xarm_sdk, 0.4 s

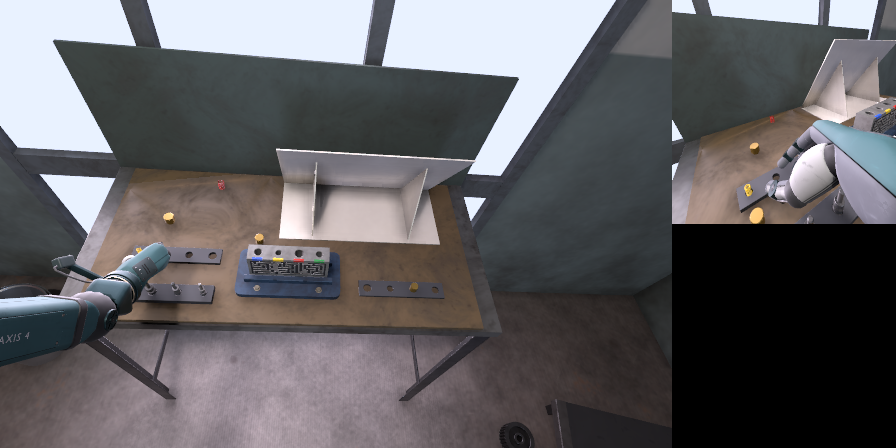R 633 -20 945, 53 46 -71, 66 -75 0, 11, tips 15 28 124, 15 66 126, 6 44 74. Base. Camera 230 -362 1638, 59 -8 -80, -1 -100 9
arm.set_servo_cartesian([632.6, -20.2, 945.4, -179.6, -44.5, 41.0])
arm.set_gripper_position(102)
arm.move_thumb(14.9, 28.1, 124.2)
arm.move_index(15.0, 65.7, 126.0)
arm.move_middle(6.3, 43.5, 74.1)
base.move(0.0, 0.0, 0.0)

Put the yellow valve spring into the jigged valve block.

arm.set_servo_cartesian([644.2, -9.4, 924.7, -180.1, -45.1, 42.4])
arm.set_gripper_position(98)
arm.move_thumb(15.0, 27.6, 124.3)
arm.move_index(14.9, 65.4, 125.9)
arm.move_middle(6.1, 43.2, 73.6)
